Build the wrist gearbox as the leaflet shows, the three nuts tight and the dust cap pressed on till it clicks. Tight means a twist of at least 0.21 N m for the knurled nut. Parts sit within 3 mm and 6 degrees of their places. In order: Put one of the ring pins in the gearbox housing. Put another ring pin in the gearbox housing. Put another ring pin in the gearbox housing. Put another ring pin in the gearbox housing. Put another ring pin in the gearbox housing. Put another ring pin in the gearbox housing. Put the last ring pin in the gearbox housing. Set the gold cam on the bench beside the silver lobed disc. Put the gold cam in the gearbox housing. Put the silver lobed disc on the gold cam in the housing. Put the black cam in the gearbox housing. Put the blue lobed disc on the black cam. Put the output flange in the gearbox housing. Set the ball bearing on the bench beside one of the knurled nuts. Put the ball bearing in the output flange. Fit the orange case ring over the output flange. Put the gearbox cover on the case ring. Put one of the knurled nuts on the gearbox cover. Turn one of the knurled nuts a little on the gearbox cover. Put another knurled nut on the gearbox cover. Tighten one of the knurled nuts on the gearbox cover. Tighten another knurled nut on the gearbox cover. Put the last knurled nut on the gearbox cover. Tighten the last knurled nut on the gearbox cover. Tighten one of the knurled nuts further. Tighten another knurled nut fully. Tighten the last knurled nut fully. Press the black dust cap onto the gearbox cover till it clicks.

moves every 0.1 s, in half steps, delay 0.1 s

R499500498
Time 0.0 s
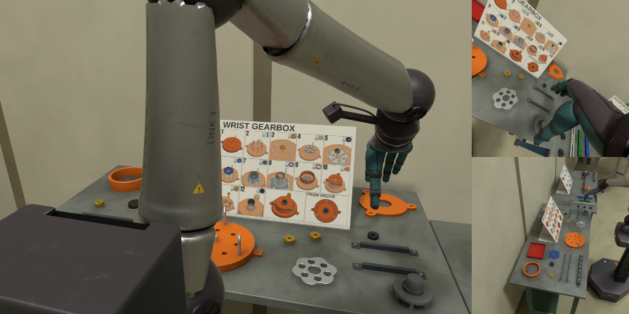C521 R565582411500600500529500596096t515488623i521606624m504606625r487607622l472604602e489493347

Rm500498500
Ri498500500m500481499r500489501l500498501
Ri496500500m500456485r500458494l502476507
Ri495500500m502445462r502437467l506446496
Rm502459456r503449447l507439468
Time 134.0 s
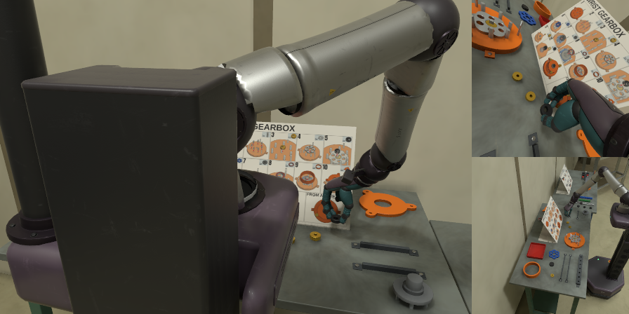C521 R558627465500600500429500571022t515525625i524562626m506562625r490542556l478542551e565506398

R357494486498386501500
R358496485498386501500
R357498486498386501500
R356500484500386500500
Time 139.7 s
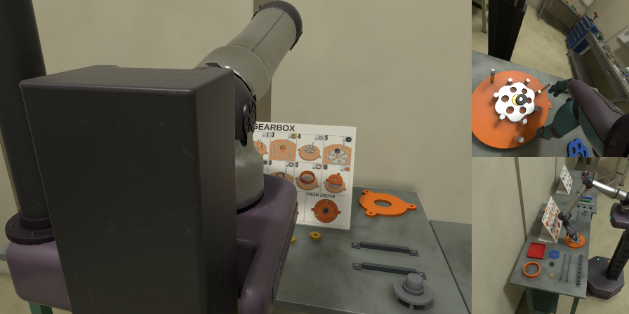C521 R471622473501600499429500430082t515498624i524595626m506596625r490541565l479540559e517509440

R418492599501562502500
R418498599503564501500
R418502599503564501500
R418510599503562501500
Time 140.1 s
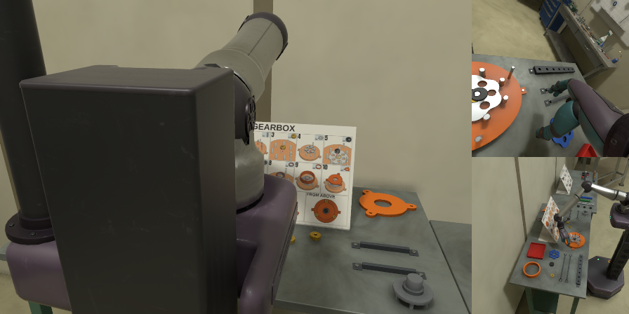C521 R457621490500600499409500459082t515498624i524595626m506596625r490540566l478539560e511514443

R420518598503560501500
R423530594501556502500
R430548585503552501500
R441564571502544499500
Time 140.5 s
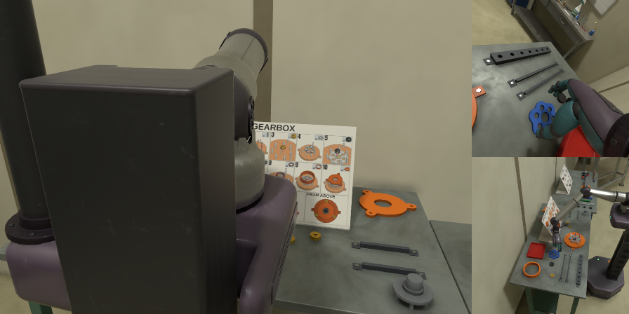C521 R445625504500600499401500487082t515498624i524595626m506596625r490540566l478539560e503520446

R461568545502532499500
R482560523502520499500
R494538507
hold
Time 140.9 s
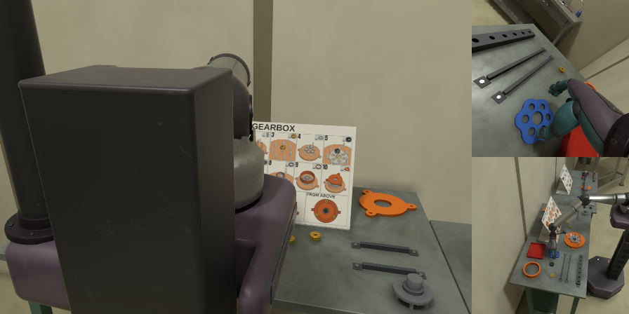C521 R439635512500600499400500505082t515498624i524595626m506596625r490540566l478539560e494533447

R501506497
hold
hold
R500512496501500502500
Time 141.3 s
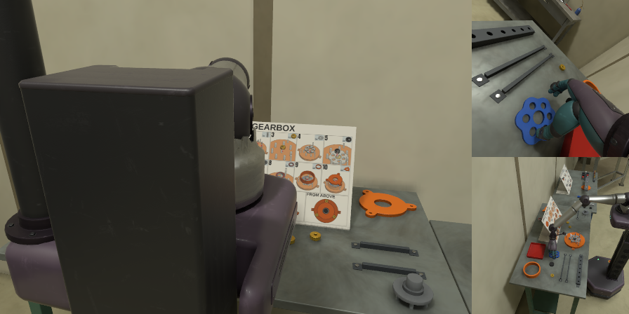C521 R438637512500600500400500506082t515498624i524595626m506596625r490540566l478539560e494535447

R500526496
R500536496
R500534496
R500528496
